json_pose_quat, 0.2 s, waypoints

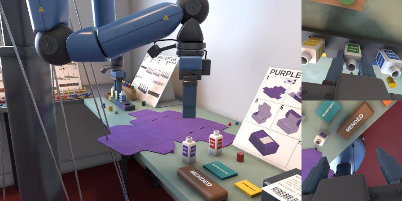R 418 -193 205, 0 0 -100, 0 -100 0, 94. L 30 596 67, 0 0 -100, 56 -83 0, 31. Base. Camera 404 -786 366, -13 96 -24, 99 13 -1
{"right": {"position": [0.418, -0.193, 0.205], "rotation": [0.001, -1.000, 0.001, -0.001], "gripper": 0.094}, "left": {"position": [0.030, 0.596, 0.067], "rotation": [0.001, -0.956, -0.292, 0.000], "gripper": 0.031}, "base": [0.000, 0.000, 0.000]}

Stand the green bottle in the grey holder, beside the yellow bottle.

{"left": {"position": [0.030, 0.597, 0.066], "gripper": 0.052}}
